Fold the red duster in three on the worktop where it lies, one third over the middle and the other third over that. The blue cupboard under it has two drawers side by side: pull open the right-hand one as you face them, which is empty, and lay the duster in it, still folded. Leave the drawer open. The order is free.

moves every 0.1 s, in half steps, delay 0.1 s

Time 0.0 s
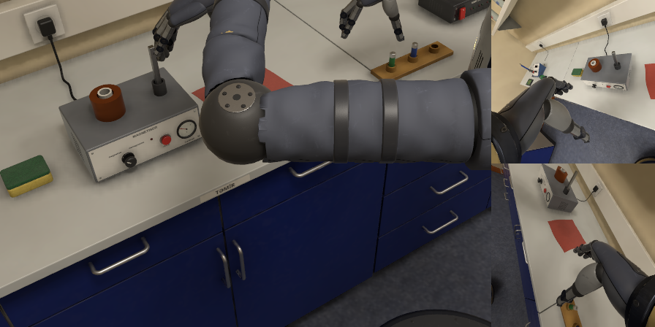C543 R555681538500600500403500525096t515488623i521606624m504606625r487607622l472604602e652662520 L471640467500600500597500476096t515512623i521394624m504394625r487393622l472396602e491609382

hold
R500504500 L500504500
R500514500e500514500 L500514500e500514500
R500528500e500530500 L500528500e500530500
R500542500e502540499 L500542500e500542500
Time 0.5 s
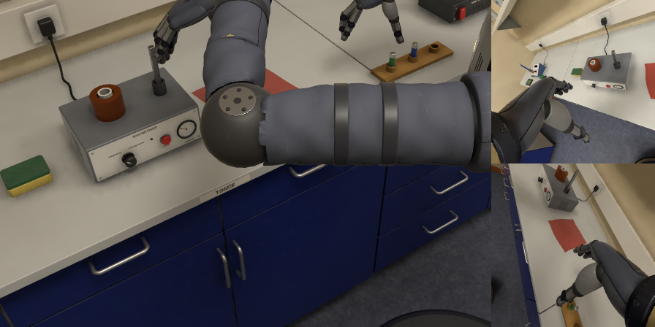C543 R555684538500600500403500525096t515488623i521606624m504606625r487607622l472604602e652665520 L471643467500600500597500476096t515512623i521394624m504394625r487393622l472396602e491612382

R500550500e502542495 L500552500e499546498
R500548500e503542496 L499548498e499544498
R500544500e501542497 L499542498e499542498
R500538500e500540500 L500538500e500540500
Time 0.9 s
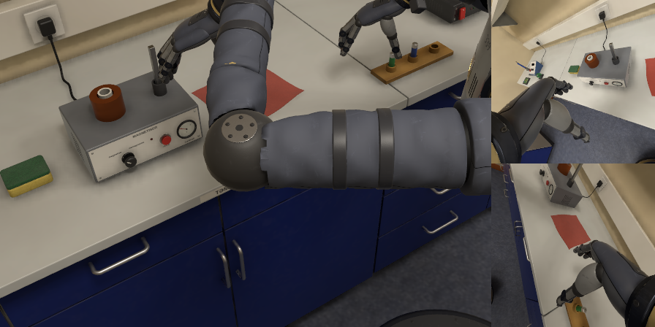C543 R555695538500600500403500525096t515488623i521606624m504606625r487607622l472604602e652674519 L471653467500600500597500476096t515512623i521394624m504394625r487393622l472396602e491622382

R500538500e500540500 L500538500e500540500
R500538500e501540502 L500538500e500540500
R501542497e500542500 L500542500e500542500
R499542498e500542500 L500542500e500542500
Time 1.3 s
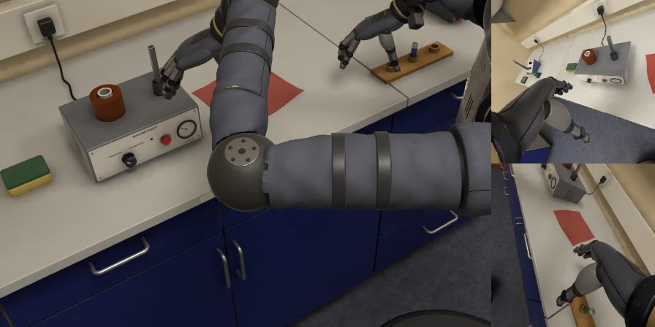C543 R555704538500600500403500525096t515488623i521606624m504606625r487607622l472604602e652683519 L471662467500600500597500476096t515512623i521394624m504394625r487393622l472396602e491631382

R500538500e500540500 L500540500e500540500
R500536500e499538503 L502536499e500538500
R500534500e499540503 L502534499e500536500
R500528500e497538508 L500526500e500532500
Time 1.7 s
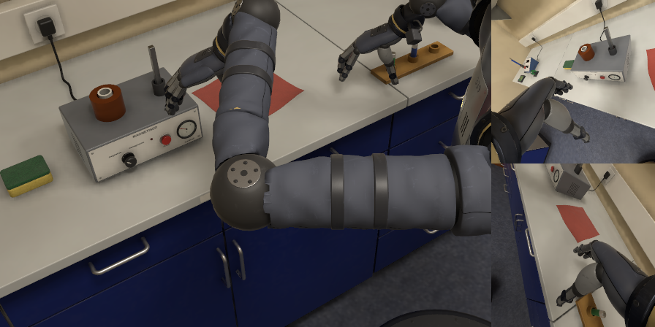C543 R555712538500600500403500525096t515488623i521606624m504606625r487607622l472604602e652691519 L471670467500600500597500476096t515512623i521394624m504394625r487393622l472396602e491639382

R500514500e498524505 L499514498e500520500
L500504500
hold
hold
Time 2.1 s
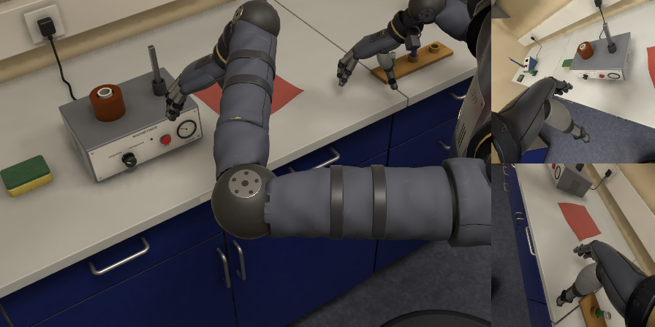C543 R555713538500600500403500525096t515488623i521606624m504606625r487607622l472604602e652694520 L471672467500600500597500476096t515512623i521394624m504394625r487393622l472396602e491641382

hold
L512516501504514505500t500499500i500501500m500502500r500502500l500501501
L528532502509530509500t500490501i500510501m500510500r500510500l500507504
L542548504512542512500t500489501i500513501m500512500r500512500l500508504
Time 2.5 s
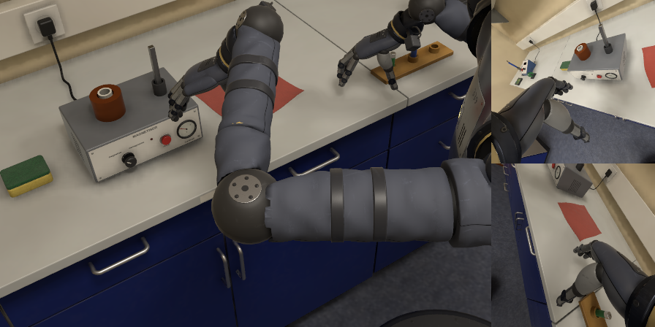C543 R555714538500600500403500525096t515488623i521606624m504606625r487607622l472604602e652694520 L474675468497600503594504466096t515509624i521398625m504397625r488396622l472398603e491645378

L551556504516552514500t500485501i500514501m500512500r500512500l501508504
L554560505519556515500t500487500i500512500m500512500r500512500l501509504
L556560506520558517500t500487500i500512500m500512500r500512500l500507503e517550429
L556560506520558517500t500488500i500511500m500512500r500512500l500510502
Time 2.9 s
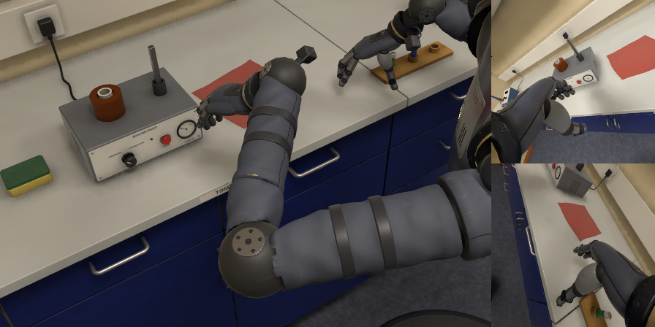C543 R555714538500600500403500525096t515488623i521606624m504606625r487607622l472604602e652694520 L485688469490598518572520433063t515492624i521415626m504413625r488413622l473409609e494656365

L555562504519558515500t500488500i500512500m500512500r500512500l500513501
L554562505519558515500t500490500i500512500m500512500r500512500l500511500
L552562506520558517500t500491500i500506500m500510500r500507500l500510499
L553562508520558517500t500498500i500505500m500505500r500505500l500503500
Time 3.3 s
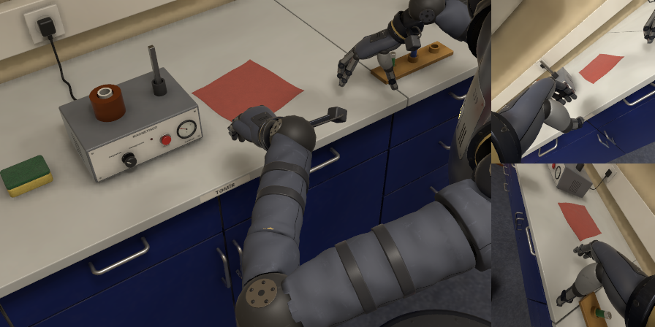C543 R555714538500600500403500525096t515488623i521606624m504606625r487607622l472604602e652694520 L496701471489593536534537414036t515479624i521429626m504428625r488427622l472423609e499665353

L550562507519558515500t500498500i500502500m500503500r500503500l500504500
L548562508517556516500i500503500l500503500
L547564510520556517500t500490498i500506499m500503499
L547564515520552514500t500497500i500501500m500501500
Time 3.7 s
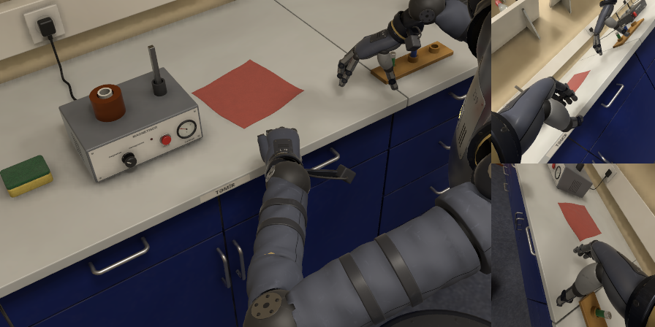C543 R555714538500600500403500525096t515488623i521606624m504606625r487607622l472604602e652694520 L508714474497586551491551414030t515476624i521432625m504431625r488430622l472428609e499664352

L545566516521542512500t500499500i500498500
L543564519525518506500t500503501m500499500
L540560523530494497500i500498500m500499500
L539560521533480490500e595652485
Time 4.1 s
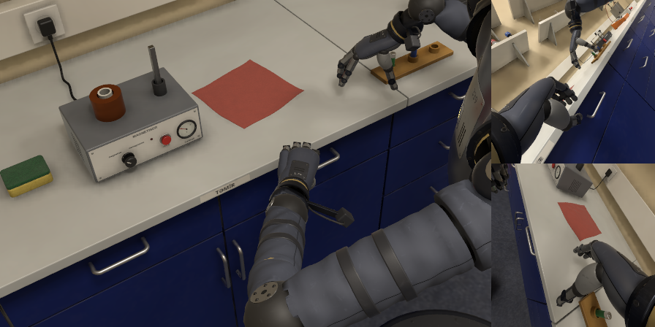C543 R555714538500600500403500525096t515488623i521606624m504606625r487607622l472604602e652694520 L518727479502575567476565428030t515475624i521431625m504431625r488430622l472428609e504679356

L543570528537474489500e616650501
L545580538541470489500
L549588541543468488500
L549586541543470488500
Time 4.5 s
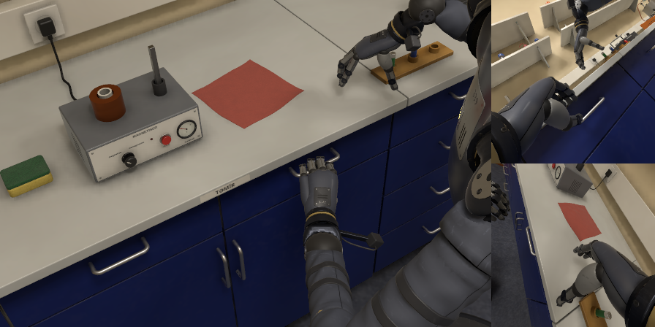C543 R555714538500600500403500525096t515488623i521606624m504606625r487607622l472604602e652694520 L526740485494556583493583444030t515475625i521431625m504430625r488430622l472428609e523702357

L543570533538474490500
L532550524528480493500
L516528514
L505510506504496498500
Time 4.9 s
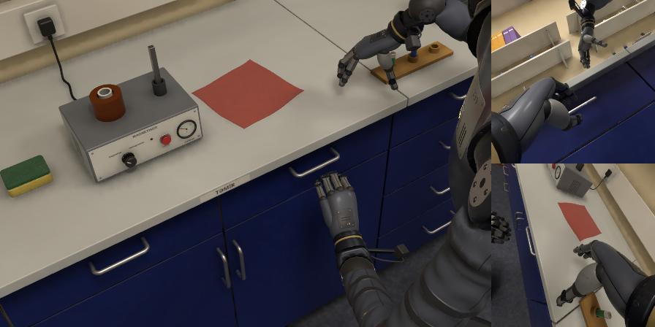C543 R555714538500600500403500525096t515488623i521606624m504606625r487607622l472604602e652694520 L534753492483534592506594466030t515475625i521431625m504430625r488430622l472428609e546717373

hold
L499500498500500500500
hold
L499500503
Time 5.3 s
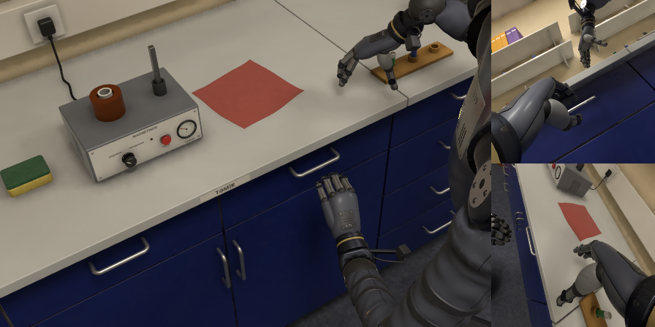C543 R555714538500600500403500525096t515488623i521606624m504606625r487607622l472604602e652694520 L534753492482534592507594466030t515475625i521431625m504430625r488430622l472428609e546717374

L493498517
L481494534
L472492547
L470494553
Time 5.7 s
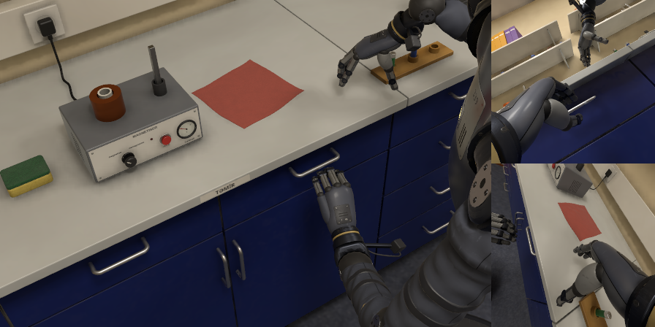C543 R555714538500600500403500525096t515488623i521606624m504606625r487607622l472604602e652694520 L530752498482534592507594467030t515475625i521431625m504430625r488430622l472428609e545716380

L474496546498500501500
L478498537
L481498529
L482498527500500500500
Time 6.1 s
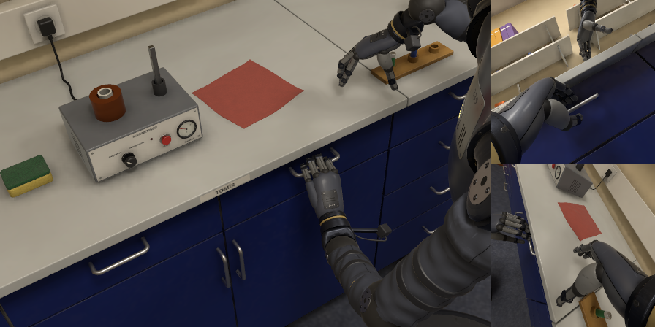C543 R555714538500600500403500525096t515488623i521606624m504606625r487607622l472604602e652694520 L525752507482535592506594466030t515475625i521431625m504430625r488430622l472428609e543715390

L488500517
hold
hold
hold
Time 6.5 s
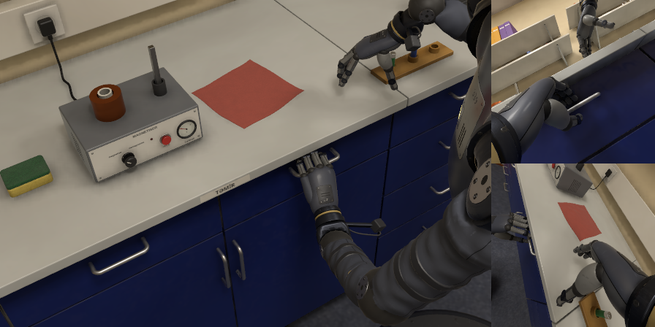C543 R555714538500600500403500525096t515488623i521606624m504606625r487607622l472604602e652694520 L524752509482535592506594466030t515475625i521431625m504430625r488430622l472428609e542714393

hold
Lt500496500i500503500m500503500r500504500l500503500
Lt500494500i500505500m500505500r500505500l500505500
L499500503i500505500r500505500l500505500
Lt500495500i500505500m500505500r500505500l500505500
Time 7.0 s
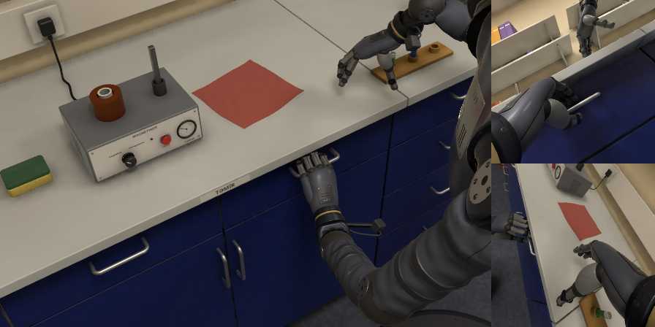C543 R555714538500600500403500525096t515488623i521606624m504606625r487607622l472604602e652694520 L524752509482535592506594466023t515471625i521434625m504434625r488434622l472431609e543714393

Lt500496500i500505500m500505500r500505500l500505500
Lt500496500i500505500m500505500r500505500l500505500
Lt500495500i500506500m500505500r500505500l500505500
Lt500495500i500506500m500505500r500505500l500505500
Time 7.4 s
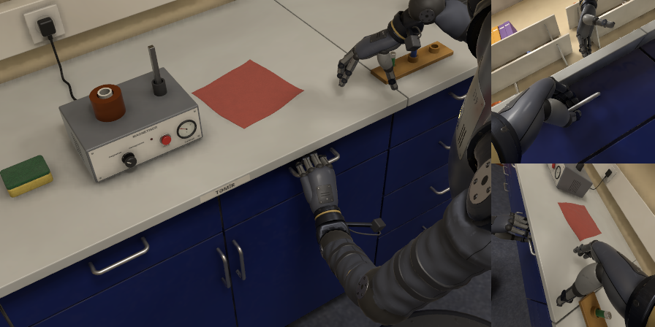C543 R555714538500600500403500525096t515488623i521606624m504606625r487607622l472604602e652694520 L524752510482535592506594466012t515466625i521440626m504440625r488440622l472437609e543714394

Lt500495500i500506500m500505500r500505500l500505500
Lt499500500i500506500m500505500r500505500l500505500
Li500506500m500505500r500505500l500505500
Lt500495499i500503499m500501500r500506500l500506500
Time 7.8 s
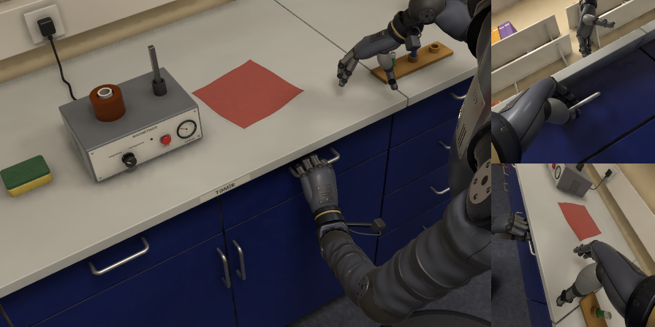C543 R555714538500600500403500525096t515488623i521606624m504606625r487607622l472604602e652694520 L524752509482535592506594466004t515465625i521445626m504446625r488446622l472444609e543714394

Lt501486496i499506497m500501499
Lt502478492i499510495m500502498
Lt502476490i499513494m500504497
Lt502478491r500501500l501501500
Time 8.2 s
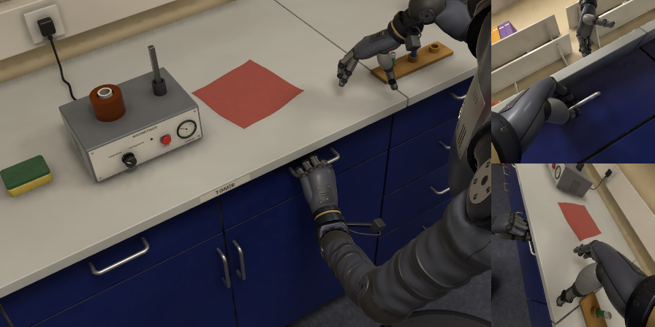C543 R555714538500600500403500525096t515488623i521606624m504606625r487607622l472604602e652694520 L524752510482535592506594466000t515461624i521446626m504448624r488451622l472449609e543714394

Lt502480492i499514494m500502499
L513494480
L525494459
L538496437e504514422
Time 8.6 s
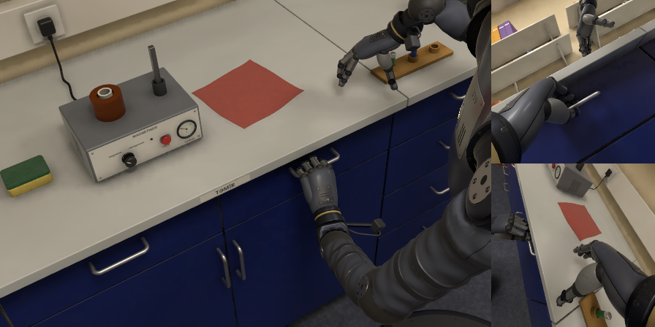C543 R555714538500600500403500525096t515488623i521606624m504606625r487607622l472604602e652694520 L525752508482535592507594466000t516461624i522446626m504450623r488451622l473449609e543715389

L548496421
L553496412
L556496410
L556496410
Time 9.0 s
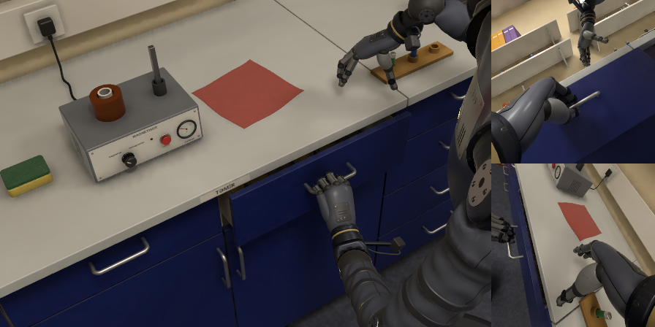C543 R555714538500600500403500525096t515488623i521606624m504606625r487607622l472604602e652694520 L534752491482535592507594465000t516461624i522446626m504450623r488451622l473450609e547717369

L554496411
L554496411
L554496411
L551496417e518482431
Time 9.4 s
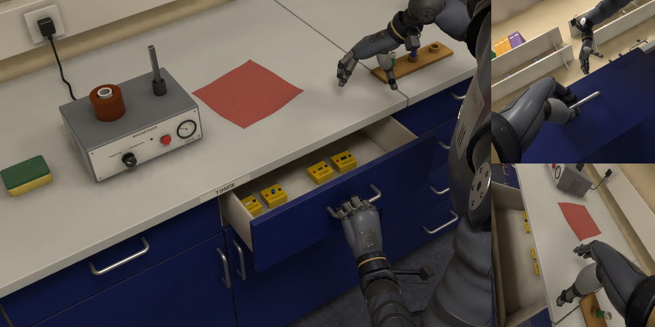C543 R555714538500600500403500525096t515488623i521606624m504606625r487607622l472604602e652694520 L546752472482535592507594466000t516461624i522446625m504451623r488451622l473450609e553716352

L545496424
L535498440
R502500499 L527498456
L515496477
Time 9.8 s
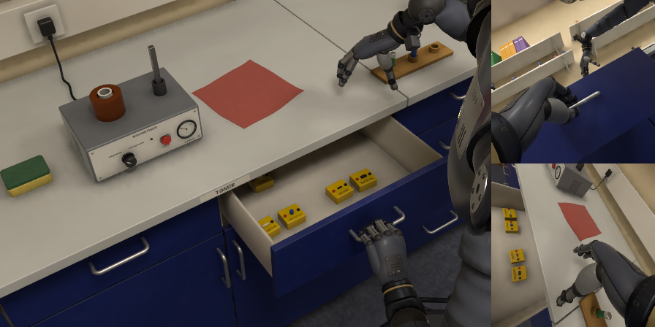C543 R555714538500600500403500525096t515488623i521606624m504606625r487607622l472604602e652694520 L554752458482535592507594466000t516461624i522446625m504451623r488451622l473450609e556712342

L506498490
hold
hold
Rm500499500 L502496499500500500500
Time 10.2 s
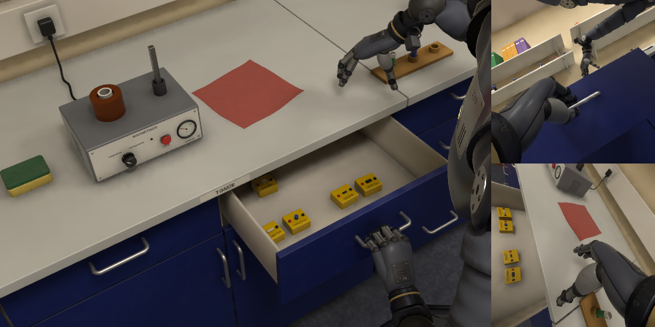C543 R555714538500600500403500525096t515488623i521606624m504606625r487607622l472604602e652694520 L555752456482535592506594466000t516461624i522446625m504451623r488451622l473450609e556712341

Ri498500500m500488501r500494501l500499500
Ri496500500m500457488r500467498l502482507
Ri495500500m502442464r502438474l505451500
Rm502455454r502444453l507437475
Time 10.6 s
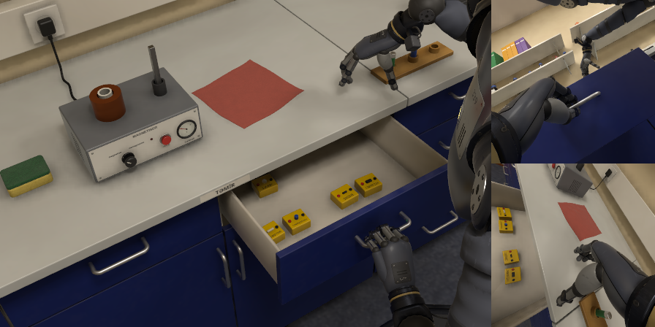C543 R555714538500600500403500525082t515488623i517606624m504564613r487571618l474584609e652694520 L556752456482535592507594466000t516461624i522447625m504451623r488451622l473450609e557712341

Ri498500500m502479465r503468451l505455455
Rl503483458
Rm500498493r500499491l500499479
Rm500500495r501500498l501500496
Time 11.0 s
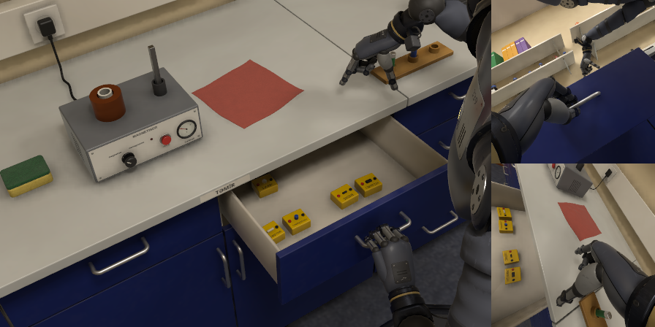C543 R555714538500600500403500525072t515488623i516605624m506543578r490539570l478538562e652694520 L556752456482534592507594466000t516461624i522447625m504451623r488451622l473450609e557712341

R494490501497502495500t500507501i499493501r500501496l501501498 Lt501488496i499507497
R479468502492508484500t500512501i499489501r500501496 L501498497t500499500i500501500
R462444503487516473500t500513501i500488501 Lt500501500i500499500m500498500r500498500l500498500
R447424506484522463500t500511498i500487493l500500499 Lt500502499i500497500m500497500r500497500l500497500
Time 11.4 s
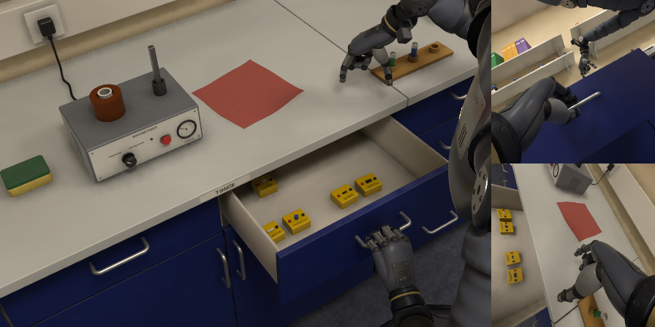C543 R551707538511599494405512530056t515499624i515595625m506544574r490540567l479539560e641692535 L556752456482534592506594467001t515464625i522446626m504450623r488451622l473449609e557712341

R448420508483522461500t500511492i500487487 Lt500502499i500496499m500495500r500495500l500495500
R459434507487518469500t501514483i501487483 Lt500505499i500492500m500491501r500489500l500490500
R470452503490514476500i501490489 Lt500513500i500486500m500485502r500485500l500485500
R476458501492512479500t501510490i502490495e456394555 L502502499t500511500m500486502l500488500
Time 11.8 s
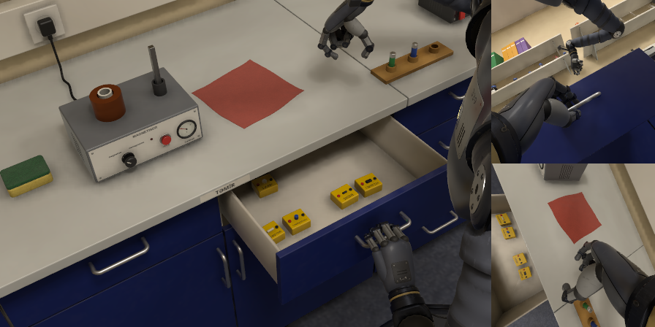C543 R543693538532593482416537540031t517515610i516577609m506544574r490540566l479539560e618672559 L556752456482534592507594466016t515470624i522438625m504441624r488440622l473439609e557712341

R475460503491512482500t500510496i501490499e464386544 Lt500507500m500490501r500490500l500491500
R475468503492510484500t501510499i501495500e468412529 L503502496m500495501r500494500l500494500
R479478503493510486500t501509499i501495500e465452515 L505502491i499499500
R482482504494510487500t500500499i501496498r500500499e458496505 L507500488l500497500
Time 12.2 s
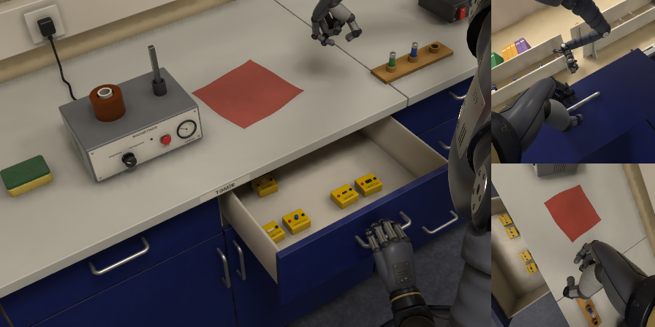C543 R539687539542587475424549544017t517524607i517569608m506544574r490540566l479539560e612655565 L556752456482534592506594466032t515477624i522430625m504431625r488431622l473429609e557712341

R483482502494508487500t499494500i500498500r500500499e450530498 L507498488
R482484500494506487500t500499500i500499500r501500500e445540493 L507498488
R480484501494506487500t500503500r500500501e451524495 L505500488
R480484501494508487500e460498500 L505500488
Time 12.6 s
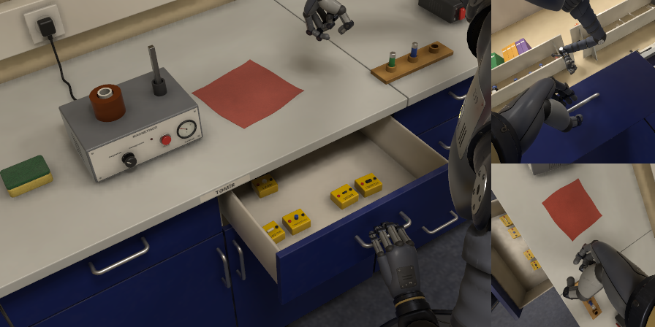C543 R535682539549581467433559546015t517525607i518566608m506543574r491540566l479539560e600659565 L558752453482535592506594466032t515477624i521430625m504430625r488430622l473428609e557711338

R473490500499510494500t500502499i500497499r499500500e470480503 L509498482
R454514496512512510500t501508497i502490496m500500498r500500498l500500498e479478503 L514498464
R437540491523514524500t500501500i500499500m501500500r500500499l501500500e485490501 L506496448
R434564488528512531500i499503501m500500501l500500501e490508498 L481488443
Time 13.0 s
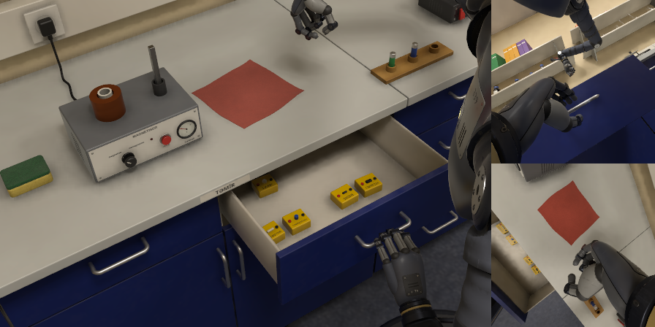C543 R527684539544583467436555553007t517530605i519561606m506543573r490540565l479539559e595656566 L560752447482535592506594466032t515477624i521430625m504430625r488430622l473428609e558709335

R437580489527510533500r500500501l500500501 L455484444
R438586488527510533500 L434482448
R440586487527512533500 L427480451
R442584486527510533500 L428478453
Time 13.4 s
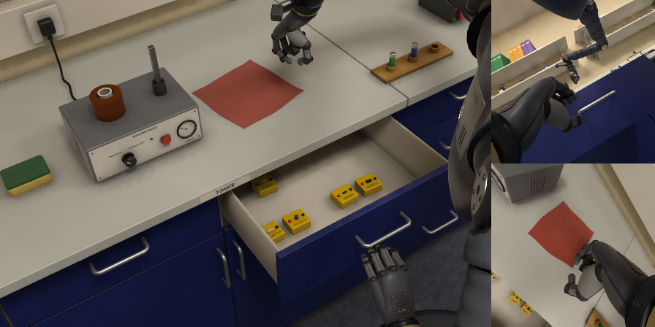C543 R511703537519597485431524569012t517528606i517566608m506543574r490540566l479539560e591663564 L547748434482535592506594466032t515477624i521430625m504430625r488430622l473428609e552700325

R449576487525508532500 L435480458
R461560488519506526500 L448486467
R474540493512506516500 L467492478
R488520497506502508500 L484496490
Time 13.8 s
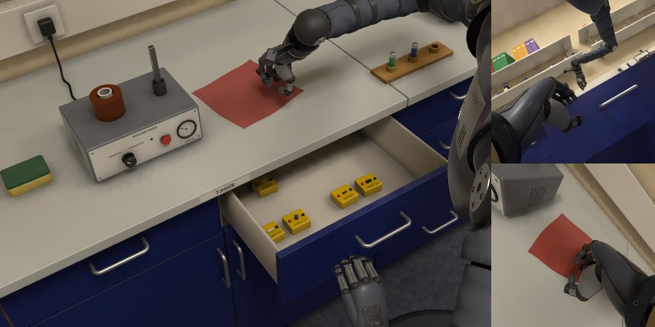C543 R501716536501600499433502574012t517528606i517566608m506543574r490540566l479539560e587671560 L536744427482535592506594466032t515477624i521430625m504430625r488430622l473428609e548695320

hold
R502500499501500502500
hold
hold
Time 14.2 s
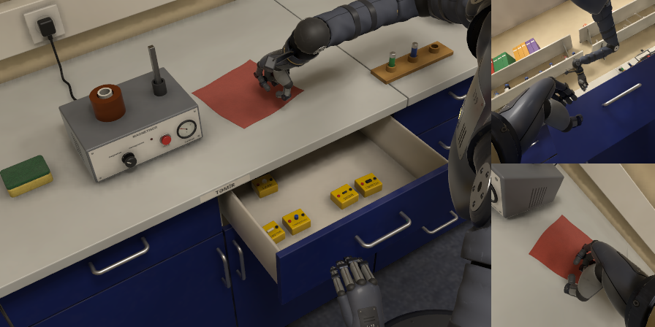C543 R501717536500600500433500574012t517528606i517566608m506543574r490540566l479539560e587672560 L535744426482535592506594466032t515477624i521430625m504430625r488430622l473428609e547694320

R502518499
R506536499
R507540496500502500500
R504534498
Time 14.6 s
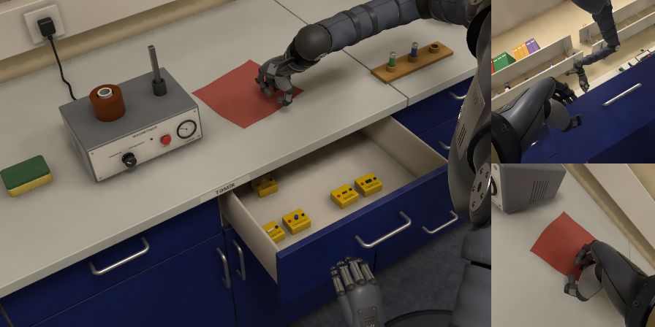C543 R502723535500600500433500575012t517528606i517566608m506543574r490540566l479539560e589674559 L535744426482535592506594466032t515477624i521430625m504430625r488430622l473428609e548694320

R502532499
R501528502
R502518499
hold
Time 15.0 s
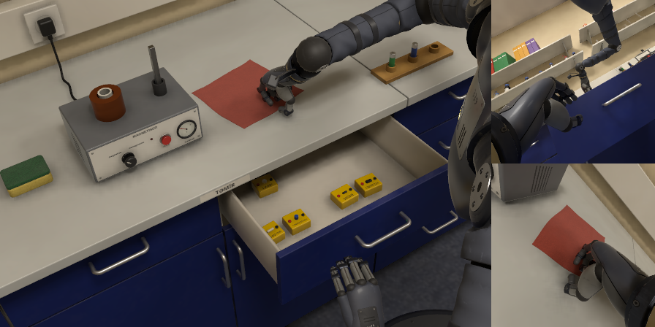C543 R502728535500600500434500575012t517528606i517566608m506543574r490540566l479539560e589676558 L535744426482535592507594466032t515477624i521430625m504430625r488430622l473428609e548694320

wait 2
R500500500
R500502500
R500504500
R500506500
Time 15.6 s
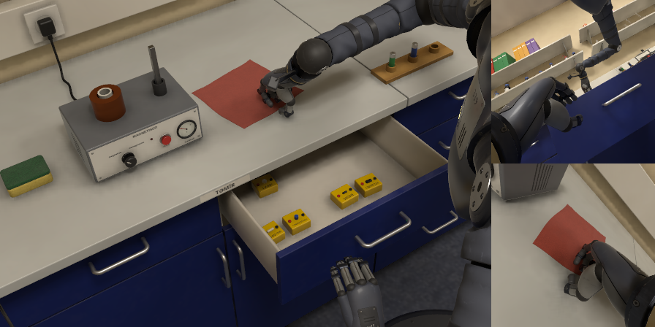C543 R502729535500600500434500575012t517528606i517566607m506543574r490540566l479539560e589676558 L535744426482535592506594466032t515477624i521430625m504430625r488430622l473428609e548694320

hold
Ri500500501
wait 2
Rt500505500i500496501
hold
Ri500496500
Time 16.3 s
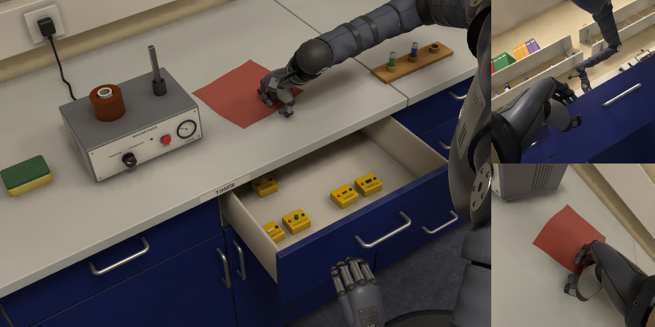C543 R502729535499600500434499575009t517530606i518564607m506543574r490540566l479539560e589676558 L535744426482535592506594466032t515477624i521430625m504430625r488430622l473428609e548694320

R502506499i500496500
Rt500501500i500496500
Rt500501500i500496501
Rt500503500i500496501
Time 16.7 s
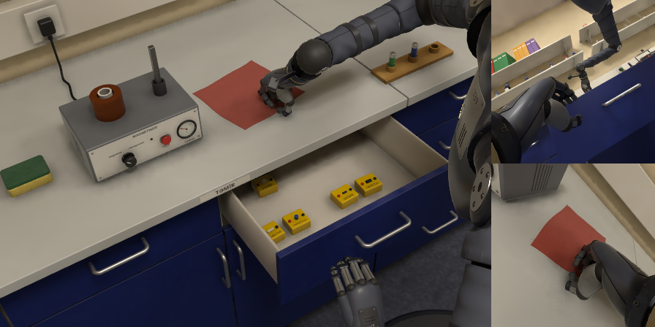C543 R502729535499600500434499575003t517533606i518559607m506543574r490540566l479539560e589676558 L535744426482534592506594466032t515477624i521430625m504430625r488430622l473428609e548694320

R502506499i500496501
Rt500503500i500496501
Rt500503500i500496501
Ri500496501
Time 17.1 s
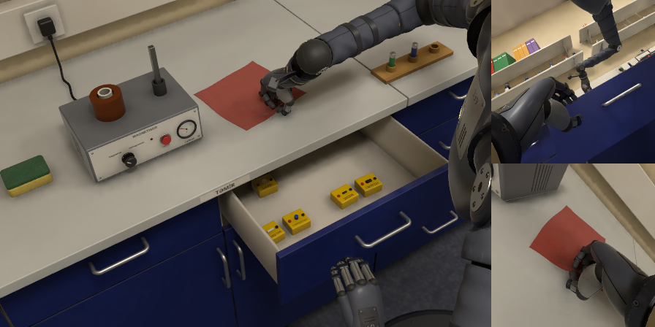C543 R502729535499600500434499575000t517536606i519555607m506543574r490540566l479539560e589676558 L535744426482534592506594466032t515477624i521430625m504430625r488430622l473428609e548694320

Rt500503500i500496500
Rt500504500i500501501
hold
Rt500500499i500499500
Rt501502498i501497499m500500499r500500499l500500499
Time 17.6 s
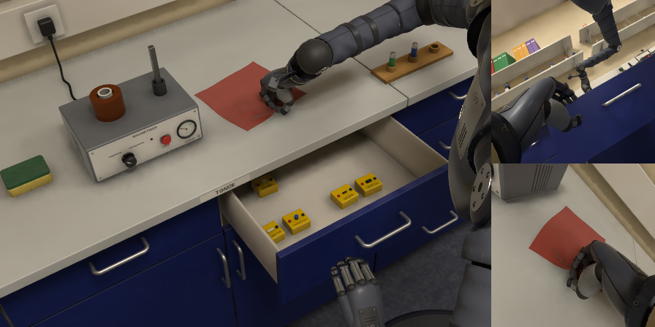C543 R502729535499600500434499575000t517539607i519554608m506543574r490540566l479539560e589676558 L535744426482534592506594466032t515477624i521430625m504430625r488430622l473428609e548694320

Rt501504497i501494498m500500497r500500497l501500497
Rt501507496i501494497
Rm500500497r500500497
Rm500500497r500500497l501500497 L500500500
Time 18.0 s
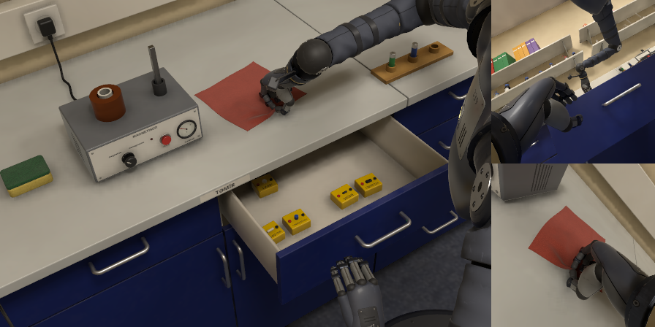C543 R502729535499600500434499575000t518538606i519553607m506543572r490540563l479539557e589676558 L535744426482534592506594466032t515477624i521430625m504430625r488430622l473428609e548694320

Rt501506497m500500497
Rm500500497r500500497
Rm500500497r500500497l500500498
R500500500m500500497l500500498
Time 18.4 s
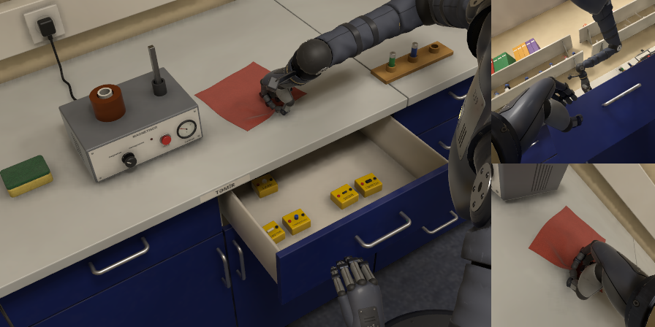C543 R502729535499600500434499575000t518538606i519553607m506544568r490540560l479539554e589676558 L535744426482534592506594466032t515477624i521430625m504430625r488430622l473428609e548694320

R499500503491500491500m500500497r500501498
R497498504481500480500m500500497l500501498
R497496504477498476500r500501499
R495494504474498475500m500501498r499501499
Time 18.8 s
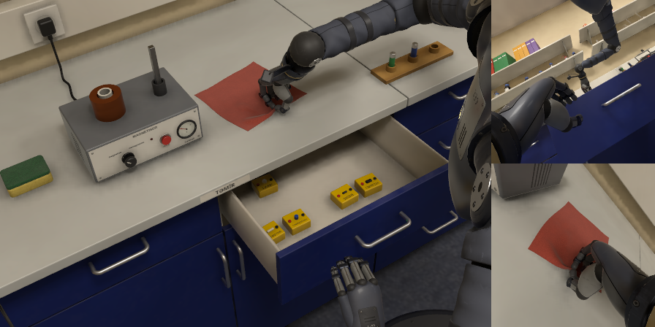C543 R502728535511599489434515574000t518538606i519553607m506544564r491540558l479540552e587675558 L535744426482535592506594466032t515477624i521430625m504430625r488430622l473428609e548694320

R495492507472500476500l500501499
R495490507475500477500m500501499r499501499
R494490505475500477500r500501499l500501500
R492488506475500477500r500502499l500501500
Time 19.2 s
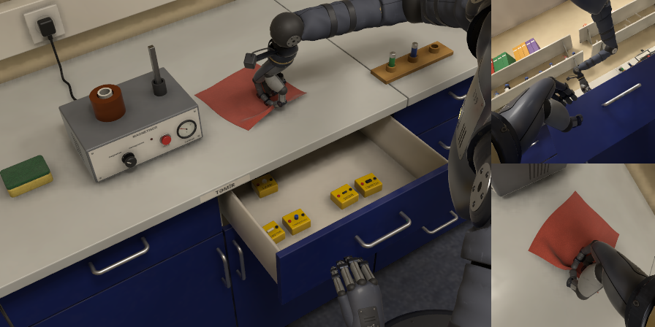C543 R502726536528591470439541568000t518538606i519553607m506545563r490541557l478541551e581674557 L535744426482535592506594466032t515477624i521430625m504430625r488430622l473428609e548694320

R491490509475500477500
R492490511473500477500
R489490514473500477500
R485490519475500477500
